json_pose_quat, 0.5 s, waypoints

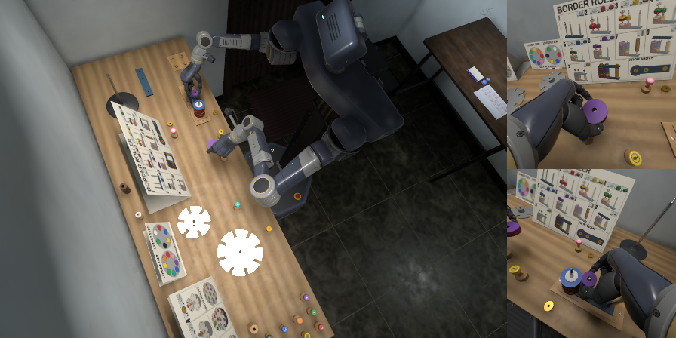R 382 -377 127, -5 42 -91, 99 12 0, 16, tips 15 26 124, 15 69 125, 7 45 64, -10 42 57, -22 41 52. L 411 -91 121, 15 -39 -91, -93 -38 0, 33, tips 15 -14 124, 15 -79 125, 6 -45 63, -10 -43 56, -22 -41 51. Base. Camera 656 430 1393, -26 -26 -93, -89 44 13
{"right": {"position": [0.382, -0.377, 0.127], "rotation": [0.162, -0.648, -0.730, -0.144], "gripper": 0.016, "thumb": [0.015, 0.026, 0.124], "index": [0.015, 0.069, 0.125], "middle": [0.007, 0.045, 0.064], "ring": [-0.010, 0.042, 0.057], "little": [-0.022, 0.041, 0.052]}, "left": {"position": [0.411, -0.091, 0.121], "rotation": [0.122, 0.810, -0.545, 0.178], "gripper": 0.033, "thumb": [0.015, -0.014, 0.124], "index": [0.015, -0.079, 0.125], "middle": [0.006, -0.045, 0.063], "ring": [-0.010, -0.043, 0.056], "little": [-0.022, -0.041, 0.051]}, "base": [0.000, 0.000, 0.000]}

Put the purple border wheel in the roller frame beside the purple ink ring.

{"right": {"position": [0.382, -0.377, 0.123], "gripper": 0.001, "thumb": [0.016, 0.033, 0.123], "index": [0.016, 0.062, 0.124], "ring": [-0.011, 0.042, 0.057], "little": [-0.021, 0.041, 0.052]}, "left": {"gripper": 0.018, "thumb": [0.016, -0.023, 0.123], "index": [0.016, -0.071, 0.125], "little": [-0.021, -0.041, 0.051]}}
